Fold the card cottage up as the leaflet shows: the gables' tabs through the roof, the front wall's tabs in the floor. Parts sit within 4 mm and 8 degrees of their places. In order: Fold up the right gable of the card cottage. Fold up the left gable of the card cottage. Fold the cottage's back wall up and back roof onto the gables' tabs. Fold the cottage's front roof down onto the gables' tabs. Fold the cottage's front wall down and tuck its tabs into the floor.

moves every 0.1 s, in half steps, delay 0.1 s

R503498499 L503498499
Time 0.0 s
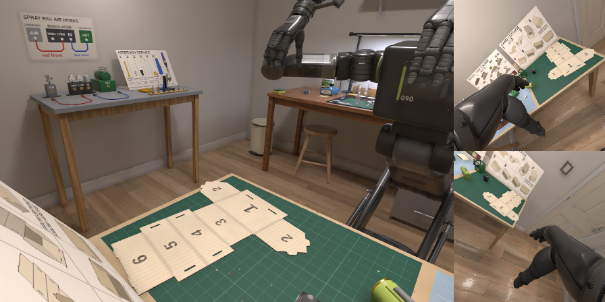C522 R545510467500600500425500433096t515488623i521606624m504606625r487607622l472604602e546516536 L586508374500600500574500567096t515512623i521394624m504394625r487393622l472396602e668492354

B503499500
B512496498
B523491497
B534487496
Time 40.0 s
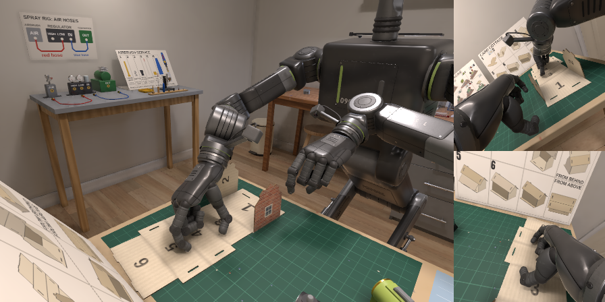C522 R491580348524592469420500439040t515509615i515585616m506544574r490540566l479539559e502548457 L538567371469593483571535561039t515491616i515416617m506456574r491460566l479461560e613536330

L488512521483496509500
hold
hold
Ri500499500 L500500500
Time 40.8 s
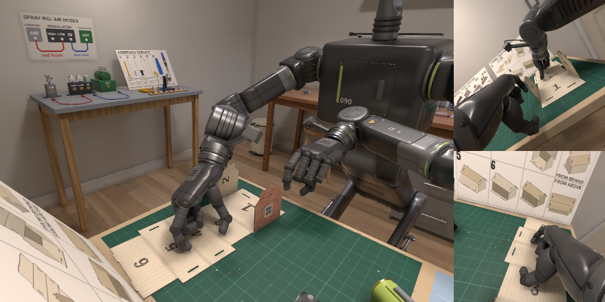C522 R491580348524592469420500439040t515509615i515584616m506544574r490540566l479539559e502547457 L536569376462587467565550557039t516490616i515415617m506456574r491460566l479461560e604540334

Lt552442478i507454488m497419545r494449554l492477540
Lt528432463i507459482m499397516r493404532l481435537
Lt494436461i507475484m500421487r494404498l479423515
Lt483460475i506489491r497441477l486440490
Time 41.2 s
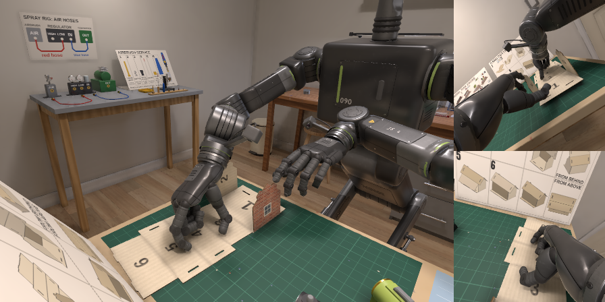C522 R491580348524592469420500439040t515509615i515584616m506544574r490540566l479539559e502547457 L536569376462587467565550557044t575437599i521369608m503387626r485415622l473441600e604540334

Lt487484491i502500501m500493494l496479489
Lt494505506i495523519m500521513r500504503l500495496
Lt494520513i491555529m500569515r502544521l502516509
Lt483534513i492581522m501597482r506589505l511556508
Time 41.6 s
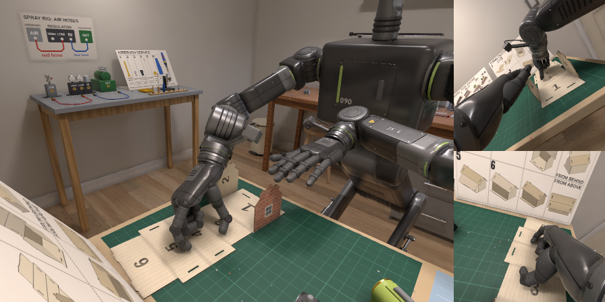C522 R491580348524592469420500439040t515509615i515584616m506544574r490540566l479539559e502547457 L536569376462587467565550557024t560399575i524363604m504357611r482358600l459385592e604540334

Lt471543504i497569509m502578455r507591467l518575479
L505512503500502496500t470540496i501558504m502537453r505559450l515559460
Lt479524494i502531497l510524464
Lt490512495m500501492
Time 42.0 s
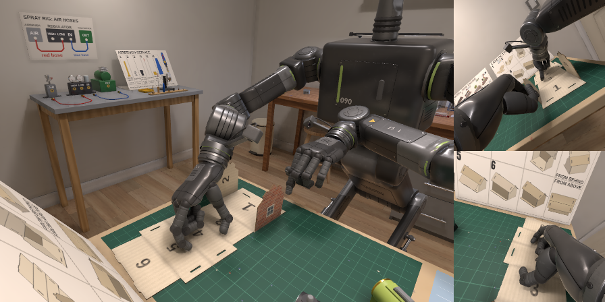C522 R491580348524592469420500439040t516509616i515584616m506544574r490540566l479539559e502548457 L536569376462586467565551556000t538436587i516433629m505454589r489453594l471453589e604540334

Lt496504498i500505499r500500494l501500495
Rt497501500 L493498496500498500500t497503499i500505499m500500499r500499495l500499496
L476498486500496500500t498502499l500499496
L465490480
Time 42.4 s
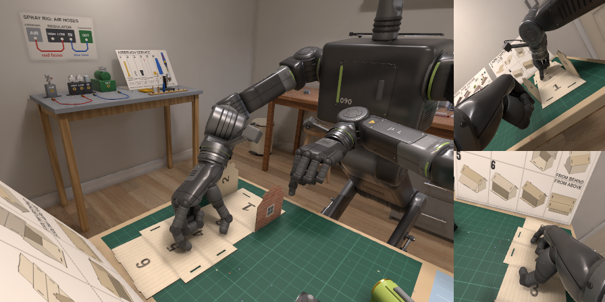C522 R491580348524592469420501439041t515508616i515584616m506544574r490540566l479539559e502547457 L536569375462587467565550557000t522454581i517450625m506456574r490460567l478462562e604540334

Rt497501500 L469474478e497476494
Rt497502500 L475462479e496468491
L477460480e498470492
L475462479
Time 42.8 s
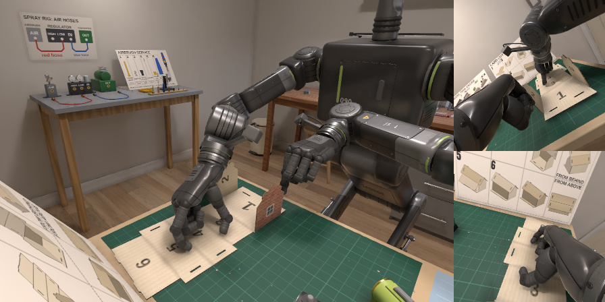C522 R491580348524592469420501439040t515509615i515584616m506544574r490540566l479539559e502548457 L529565371463587467565550558000t521456580i517453624m506456574r490459566l477461560e604536333

L473466475
L471470474
L469474473
L474480478
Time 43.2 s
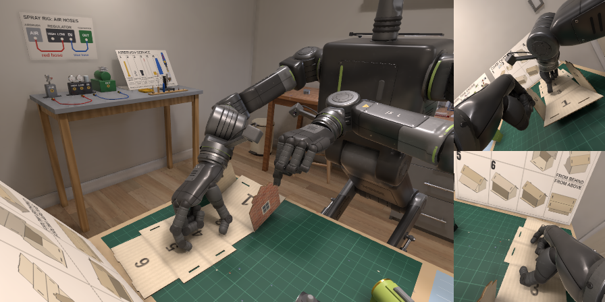C522 R491580348524592469420500439039t515510615i515584616m506544574r490540566l479539559e502548457 L524559366463587467565550558000t521456580i518455624m506456574r490459566l477461560e604532332

hold
L506502506i499497501
L525516521e498508503
Rt497500500 L534526533i499497501e496516507
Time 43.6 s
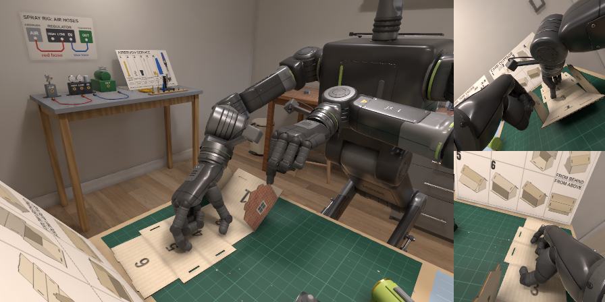C522 R491580348524592469420501439039t515510615i515584616m506544574r490540566l479539559e502547457 L521556363463587467565550558000t521456580i517454624m506456574r490459566l477461560e604530331

Ri500501500 L533532535i500499500e495522509
L529532533e494526510
L525532528i500501500e494526510
Rt497500501 L515514527i500501500e487514511
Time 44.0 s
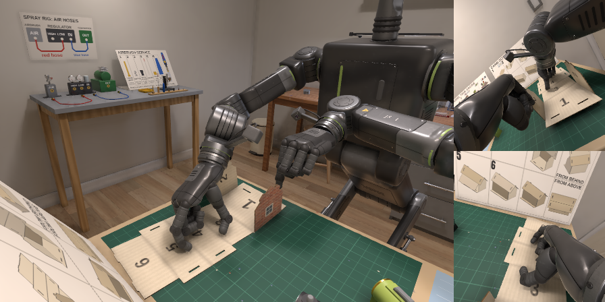C522 R491580348524592469420500439039t515510615i515584616m506544574r490540566l479539559e502548457 L528563370463586467565550558000t521456580i517452624m506456574r490459566l477461560e603534333

L499482522i500501500
L480464511
L465466493
L455478478
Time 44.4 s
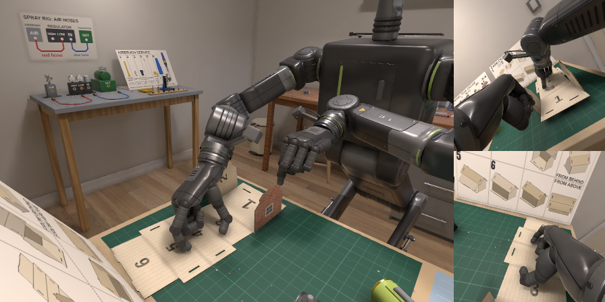C522 R491580348524592469420500439040t515509615i515585616m506544574r490540566l479539559e502548457 L528561374463587467565550558000t521456580i517452625m506456574r490459566l477461560e599535335

Rt496500501 L451484469e498482496
L462490474e499484497
L481492485
hold
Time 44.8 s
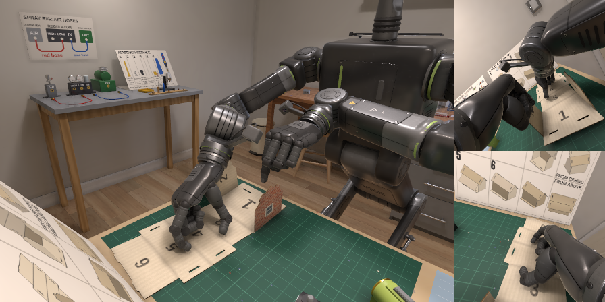C522 R491580348524592469420500439040t515509615i515585616m506544574r490540566l479539559e502547457 L519558369463587466565550558000t521456580i517452624m506456574r490459566l477461560e598532335

hold
hold
L524500523
L548502544
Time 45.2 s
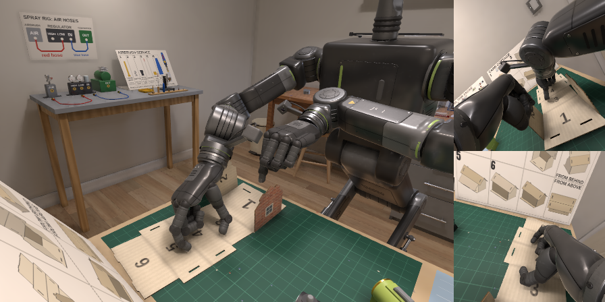C522 R491580348524592469420500439040t515509616i515585616m506544574r490540566l479539559e502547457 L518558368463587467565550558000t521456580i517452624m506456574r490459566l477461560e599531335

Rt496500500 L561504554e486516513
L560508544e490514510
L546520513e511514497
Rt496499500 L530530480e537512484
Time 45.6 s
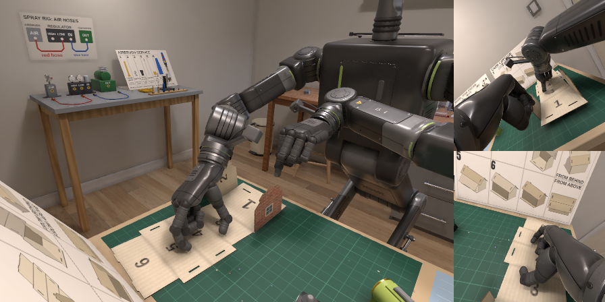C522 R491580348524592469420501439040t515510615i515585616m506544574r490540566l479539559e502548457 L528559377462586467565550557000t521456580i517452624m506456574r490459566l477461560e597534336

L512530463500498500500e544506479
L499520462e536498482
L486500469
L477480475
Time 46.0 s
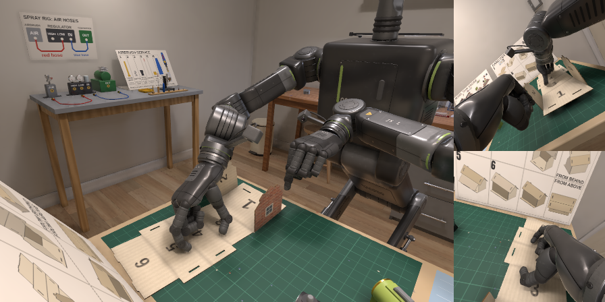C522 R491580348524592469420500439040t515509615i515585616m506544574r490540566l479539559e502547457 L532565371463586466564550558000t521456580i517452624m506456574r490459566l477461560e604536333

L474468481
L475470479
L476474477i500499500
Rt497499501 L475476476
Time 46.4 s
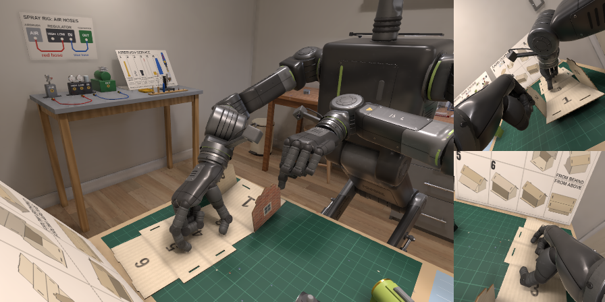C522 R491580348524592469420500439040t515509615i515585616m506544574r490540566l479539559e502548457 L527560366463587466564550558000t521456580i517453624m506456574r490459566l477461560e605532331

L472478477e500480496
L474482478e500480496
L483488486
L497496498
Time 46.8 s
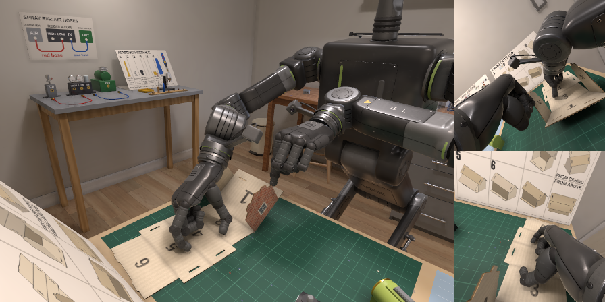C522 R491580348524592469420500439040t515509615i515585616m506544574r490540566l479539559e502547457 L521556361463587466564550558000t521456580i518455624m506456574r490459566l477461560e605529330

L516508516
L530520531i499496501
L540532539
L541540542
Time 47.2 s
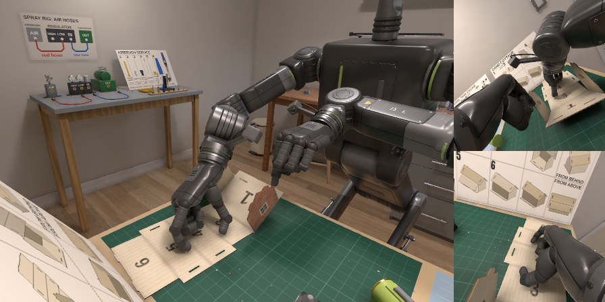C522 R491580348524592469420500439040t515509615i515585616m506544574r490540566l479539559e502547457 L524557363463586466564550558000t521456580i518455624m506456574r490459566l477461560e605530331

L535540536i499495502e494526510
L524528530i499497501
L505498528i500498501
L485472526
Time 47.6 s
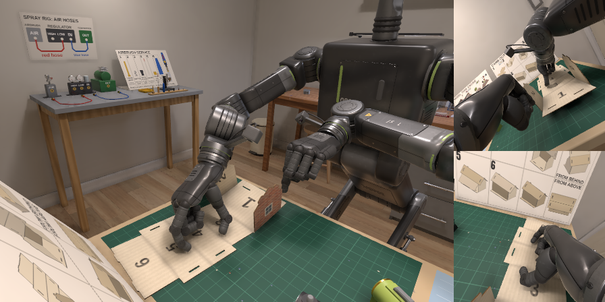C522 R491580348524592469420500439040t515509615i515585616m506544574r490540566l479539559e502547457 L530565370462586466564551558000t521456580i517452624m506456574r490459566l477461560e604536333

L465462508
L455470490
L450480474e492478498
L453486469e499480495
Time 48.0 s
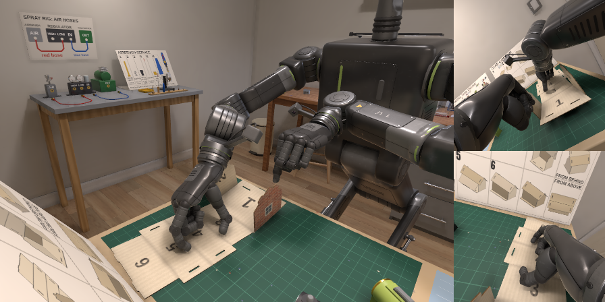C522 R491580348524592469420500439040t515509615i515585616m506544574r490540566l479539559e502547457 L525560372463587466564550558000t521456580i517452625m506456574r490459566l477461560e599534335

L471492479
hold
Rt496500501 L500498500
hold
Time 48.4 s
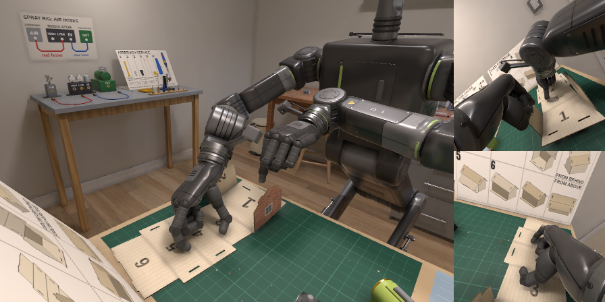C522 R491580348524592469420500439040t515509615i515585616m506544574r490540566l479539559e502547457 L518558368463587466564550558000t521456580i517452625m506456574r490459566l477461560e598531335

hold
hold
L498482480
L495468460
L501464450
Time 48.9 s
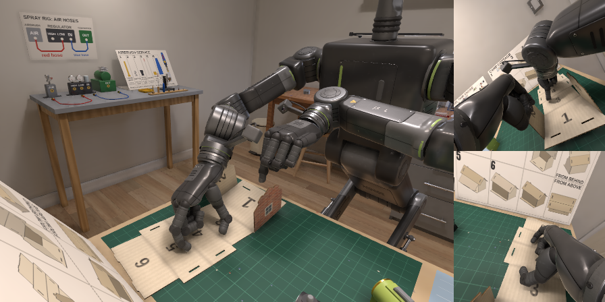C522 R491580348524592469420500439040t515509616i515585616m506544574r490540566l479539559e502547457 L518556365463586466564550558000t521456580i517452625m506456574r490459566l477461560e599531334

L510474450
L520494461
L527514474e540500484
L519530495e520508493
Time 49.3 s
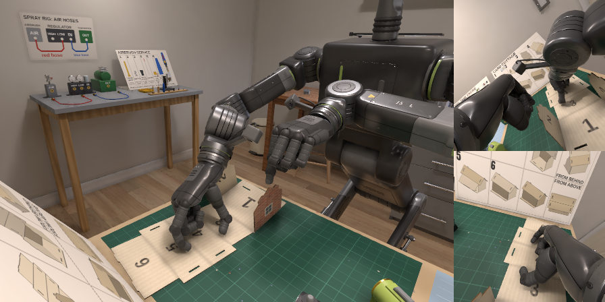C522 R491580348524592469420500439040t515509616i515585616m506544574r490540566l479539559e502547457 L520553356463587466564550558000t521456580i517452625m506456574r490459566l477461560e607528329

L507532508
L495522516
Rt497499500 L493506512
L492498509
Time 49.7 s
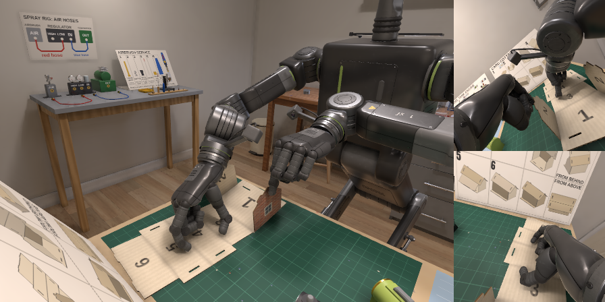C522 R491580348524592469420501439040t515509616i515585616m506544574r490540566l479539559e502548457 L521558357462586466564550558000t521456580i517452625m506456574r490459566l477461560e609530329

L493496508
L496496507
hold
hold
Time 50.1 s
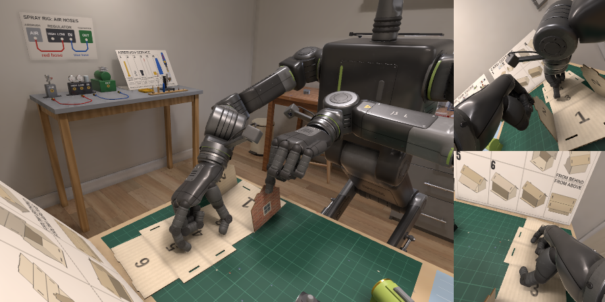C522 R491580348524592469420500439040t515509615i515585616m506544574r490540566l479539559e502548457 L520558358463586466564550558000t521456580i517452625m506456574r490459566l477461560e607530330

hold
L499480495
L495464493
L484462504
L474476522
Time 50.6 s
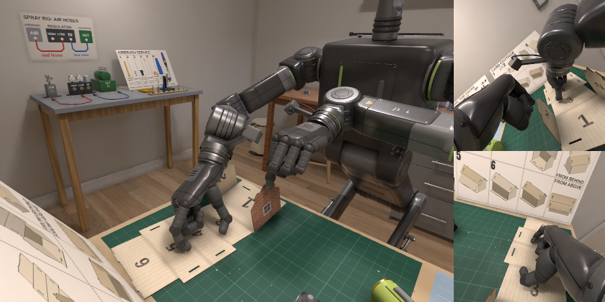C522 R491580348524592469420500439040t515509615i515585616m506544574r490540566l479539559e502548457 L520555357463586466564550558000t521456580i517452625m506456574r490459566l477461560e607529330

L480502527e468500516
L491524523e481508512
L502532513
L509526505
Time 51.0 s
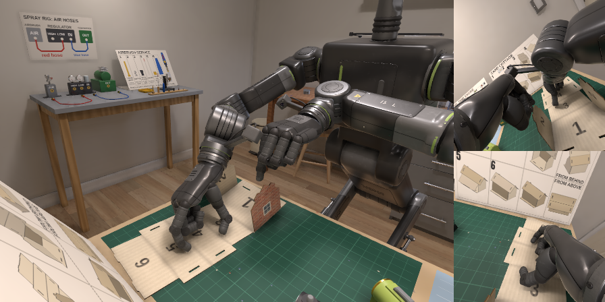C522 R491580348524592469420500439040t515509615i515585616m506544574r490540566l479539559e502547457 L516554362463587466564550558000t521456580i517452625m506456574r490459566l477461560e602528332

L506512501
L504504500
L502500501
hold
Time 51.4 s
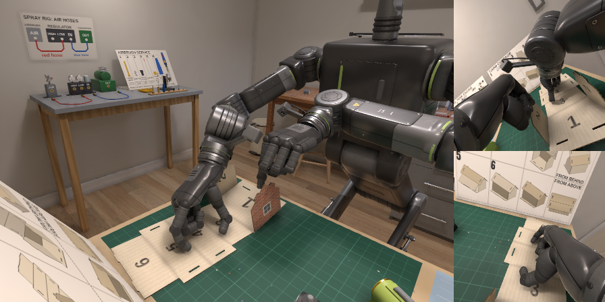C522 R491580348524592469420500439040t515509615i515585616m506544574r490540566l479539559e502547457 L517558362463586466564550558000t521456580i517452625m506456574r490459566l477461560e602530332

hold
L500498500
hold
hold
L502498501
hold
hold
L502498501
hold
hold
L500498500
hold
Rt497500501
L502498501
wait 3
L502500501
hold
hold
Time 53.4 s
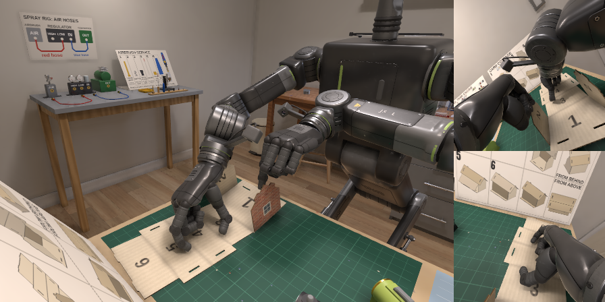C522 R491580348524592469420500439040t515509615i515585616m506544574r490540566l479539559e502547457 L517558362463586466564550558000t521456580i517452625m506456574r490459566l477461559e603531332

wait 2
L503498499
Rt497499501
hold
L499498502
hold
Rt496499500
hold
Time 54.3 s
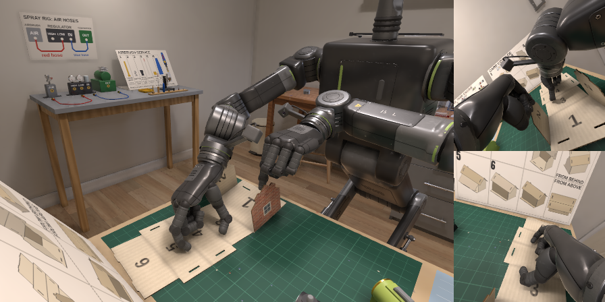C522 R491580348524592469420500439040t515509616i515585616m506544574r490540566l479539559e502547457 L517558361463586466564550558000t521456580i517452625m506456574r490459566l477461559e603531332

R501504503 L500498504
R497480505 L492494526499502502500
R493452508 L483494550495506504500
R491428516501498503500t500500501 L478498575492510509500e447508532
R489424526502496504500t503500500 L483510582488512514500e448514535
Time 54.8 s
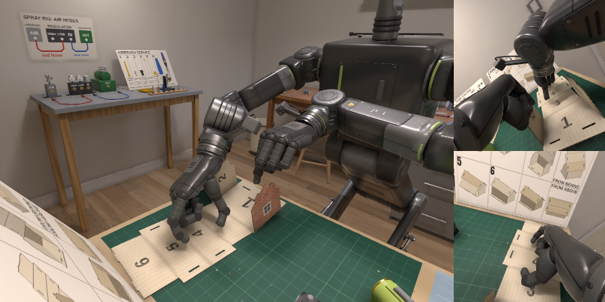C522 R490574348524592469420500439041t512509616i515585616m506544574r490540566l479539559e501546457 L515558368460585466565553555000t521456580i517452625m506456574r490459566l477461560e599531334

R489426540506494506500t503501500 L495534569487514518500e471530527
R492430551509492508500 L508562546487514518500e497544517
R497436558513490510500 L515574530487514518500e513546510
R502444564513492510500 L518572522488514516500e517542507
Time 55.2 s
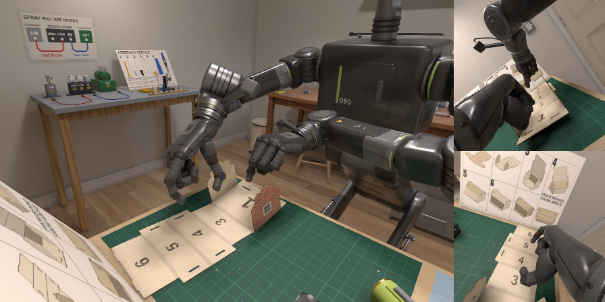C522 R487560357521595475423500436040t514510616i515585616m506544574r490540566l479539559e496539461 L513566380447576463562565544000t521456580i517452625m506456574r490459566l477461559e593537340

R516462572515494511500 L514560515493510512500e515534506
R529480577515496511500 L509546508e508526507
R540494579515498513500 L504534505
R543502578515500513500 L505530503
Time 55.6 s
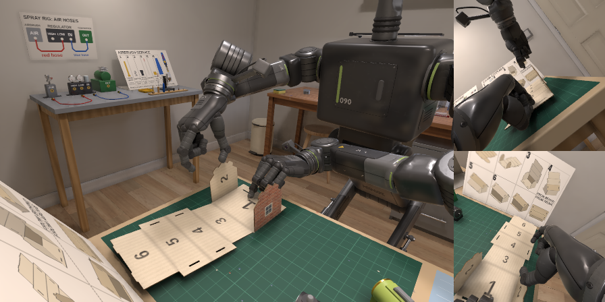C522 R491553372514598484426500433040t514510616i515585616m506544574r490540566l479539559e492534469 L515578383440571463560571537000t521456580i517452625m506456574r490459566l477461559e595544341

R546504577516500512500e490492538 L503518502i500501500
R546504577516500512500
R544504576516500512500
R541506570515500511500 Li500504499
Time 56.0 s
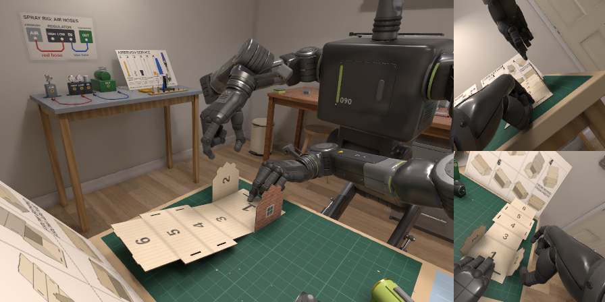C522 R498554387505600493426499433040t514510616i515585616m506544574r490540566l479539559e490533477 L516580383439570463559571537000t521456580i517449626m506456574r490459566l477461559e596546342

R527504546 Li500505498
R512502519 Li501506498
R503500502503500499500 Li501506498
Li500504499
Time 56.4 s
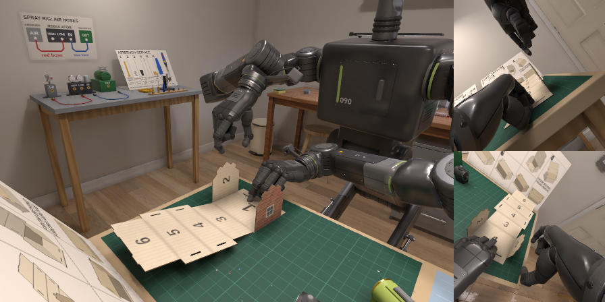C522 R503555397500600499425500433040t514510616i515585616m506544574r490540566l479539559e489533481 L516580383439570463560571537000t521456580i517449626m506456574r490459566l477461559e596546342

Li501506498
R503510499
R505528499 Li501508497
R507536495 Li501507498
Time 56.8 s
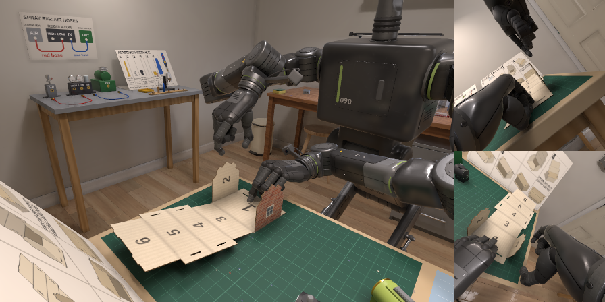C522 R504557397500600500425500433040t514510616i515585616m506544574r490540566l479539559e489533481 L515580383439570463559571537000t521456580i517449625m506456574r490459566l477461559e596546342

R507528492
R506514494 Li502510496
R504504498 Li501509497
hold
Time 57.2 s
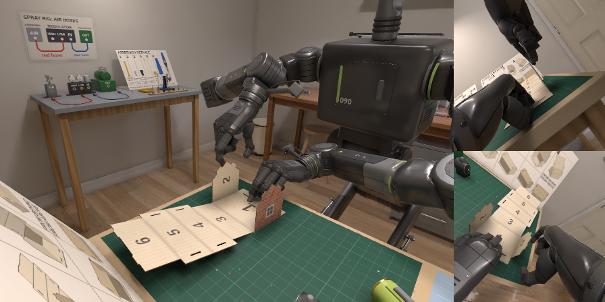C522 R505562395500600500425500433040t514510616i515585616m506544574r490540566l479539559e490537481 L515580383439570463559571537000t521456580i517450625m506456574r490459566l477461559e596546342

hold
Li502510497
hold
R503498499 Li502510496
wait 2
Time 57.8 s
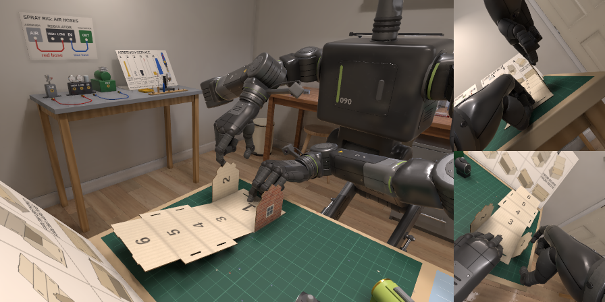C522 R505562395500600500426500433040t514510616i515585616m506544574r490540566l479539559e490537480 L515580383439570463559571537000t521456580i518451625m506456574r490459566l477461559e596546342

Li501511496
Li501510496
Li502511496
hold
R503498499
Li501511496
R503498499 L502508501499500497500
hold
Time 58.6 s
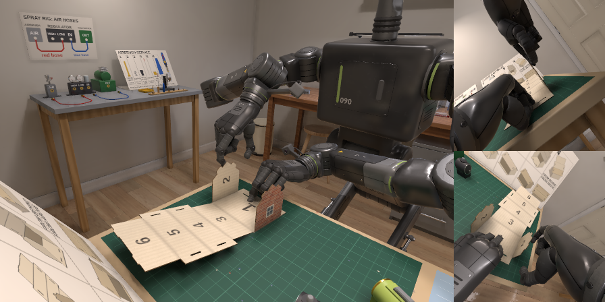C522 R505562395500600500426500433040t514510616i515585616m506544574r490540566l479539559e490537480 L515580383439570463559571537000t521456580i517452625m506456574r490459566l477461559e596546342

Li502511496
hold
hold
Li502510496
Li501509496
L504510500
Li501508497
Li501508497
hold
hold
R503498499
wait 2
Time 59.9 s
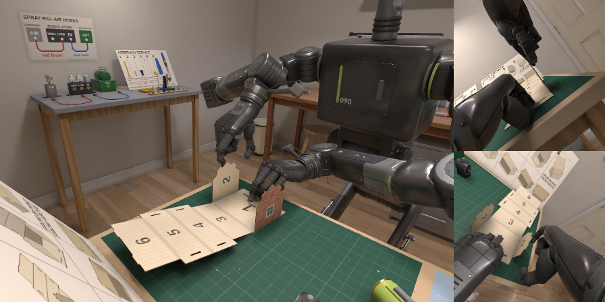C522 R505562395500600500426500433040t514510616i515585616m506544574r490540566l479539559e490537480 L515580383439570462559572537000t521456580i517452625m506456574r490459566l477461559e596546342

Li502510496
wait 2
R496480507
R488464509500498500500
R469452501496494495500
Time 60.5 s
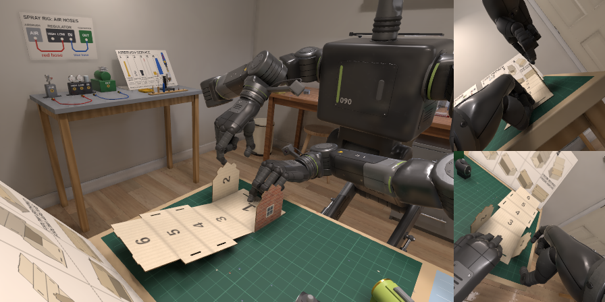C522 R504560396500600500426500433040t514510616i515585616m506544574r490540566l479539559e490536480 L515580383439570462559572537000t521456580i518451625m506456574r490459566l477461559e596546342

R452454484490490490500e491476523
R430468469484486484500 Li501511495
R417486459481482480500
R415502460481482477500
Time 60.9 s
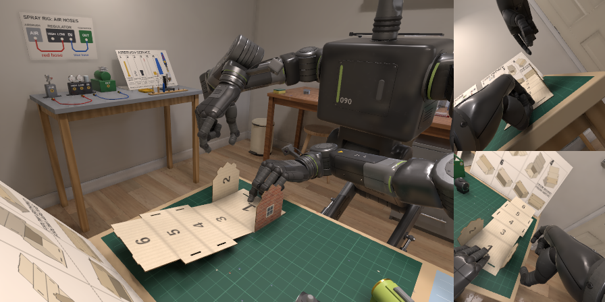C522 R494552391509599493431501427040t514510616i515585616m506544574r490540566l479539559e489532484 L515580383439570462559572537000t521456580i517451625m506456574r490459566l477461559e596546342

R418508462479482476500 Li502510496
R428518468479482476500 Li501509497
R435526472480482475500
R442532476483482474500 Li502511496
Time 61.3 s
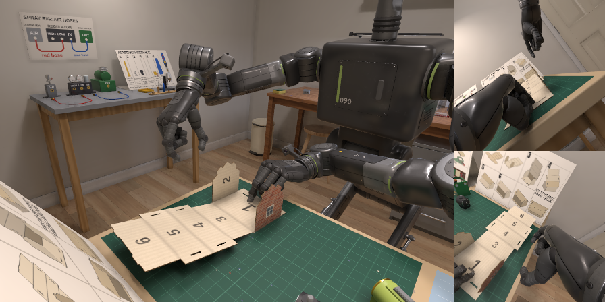C522 R478554384528594482442502419040t514510616i515585616m506544574r490540566l479539559e489535485 L515580383439570462559571537000t521456580i517451625m506456574r490459566l477461559e596546342

R446536478483482474500 Li502512495
R450538478483482474500 Li502512495
R450540478483484474500 Li502512495
R456544479485484478500
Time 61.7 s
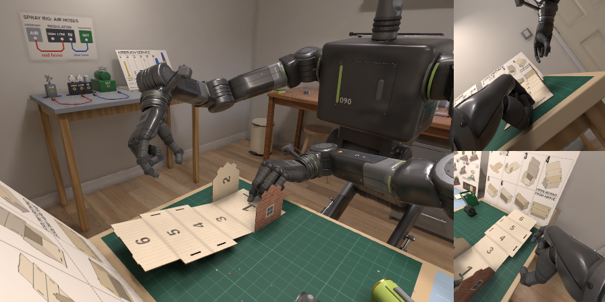C522 R467562379548584477454502411040t514510616i515585616m506544574r490540566l479539559e491540479 L515580383439570462559572537000t521456580i517452625m506456574r490459566l477461559e596546342

R465552480488486481500 Li502512495
R485560482491492488500
R501560487
R506540494 Li502512495
